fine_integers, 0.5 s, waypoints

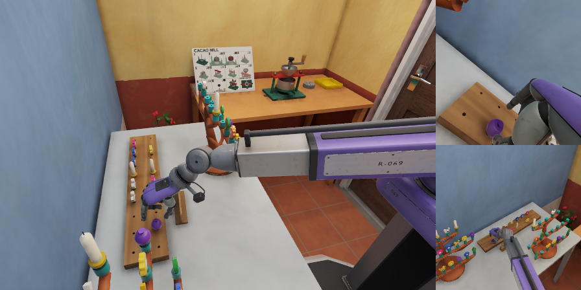R 764 -176 887, 16 1 -99, 98 8 16, 27, tips 15 16 122, 15 79 123, 6 36 87, -9 32 78, -18 32 70. Base. Camera 683 267 1468, -17 -78 -60, -98 18 4
76422,-17615,88693,20575,22252,1794,2726,1476,1557,12189,1524,7919,12311,616,3647,8659,-913,3152,7836,-1832,3181,7013,0,0,0

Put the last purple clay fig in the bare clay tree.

76875,-17639,85950,20576,22255,1790,2200,1476,1957,12189,1531,7510,12312,586,3599,8605,-919,3127,7761,-1778,3162,7018,-7,25,0
